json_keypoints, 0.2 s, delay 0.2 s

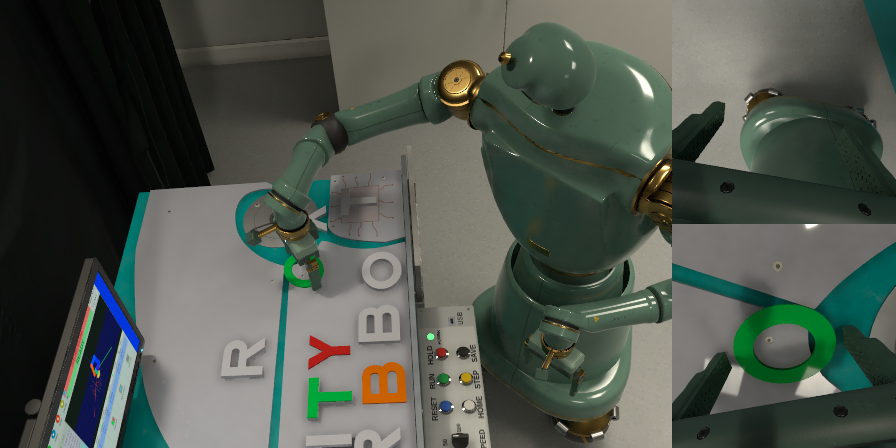R 565 -317 821, 0 0 -100, -25 -97 0, 110. L 282 146 537, 0 0 -100, 0 -100 0, 110. Camera 1076 525 2056, -39 -53 -75, -71 69 -12
{"right": {"points": [564.7, -317.3, 941.0, 581.2, -254.5, 821.0, 549.0, -380.4, 821.1]}, "left": {"points": [282.9, 145.9, 657.0, 282.5, 80.9, 537.0, 282.5, 210.9, 537.0]}}

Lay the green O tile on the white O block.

{"right": {"points": [565.3, -317.2, 936.7, 581.9, -254.6, 816.6, 549.3, -380.5, 816.9]}, "left": {"points": [282.9, 145.9, 656.8, 282.5, 80.9, 536.9, 282.5, 210.9, 536.8]}}
